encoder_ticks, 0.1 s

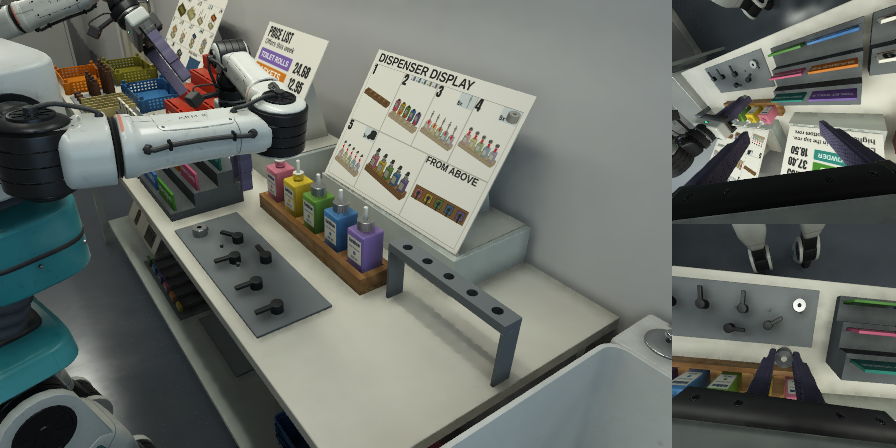R joints 85 23 -82 90 -94 96 -94, 482 -80 940, 0 0 -100, 34 94 0, 30. L joints 92 55 -74 91 -67 74 -164, 540 174 1090, 21 -60 -77, 41 77 -48, 128. Torso joints 364. Base. Camera -177 -895 1445, 66 55 -51, 64 -77 0
3018,2311,1117,3067,974,3141,974,30,3091,2671,1209,3087,1282,2894,187,128,364,0,0,2048

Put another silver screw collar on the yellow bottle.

3044,2334,1130,3051,994,3163,846,0,3091,2671,1208,3087,1282,2894,187,128,364,0,0,2048
